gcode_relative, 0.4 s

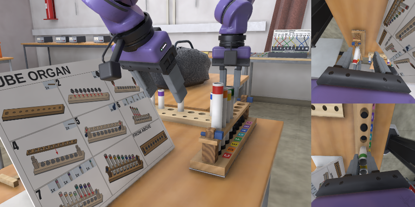R 345 -101 161, -1 1 -100, -96 -27 0, 24. L 380 180 216, -7 -57 -82, 99 -11 0, 62. Base. Camera 117 603 330, 54 -80 -27, -83 -55 -2

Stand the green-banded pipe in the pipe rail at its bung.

T1 G91 G1 X-0.3 Y0.9 Z-2.8 A0.0 B0.0 C0.0 S0.1
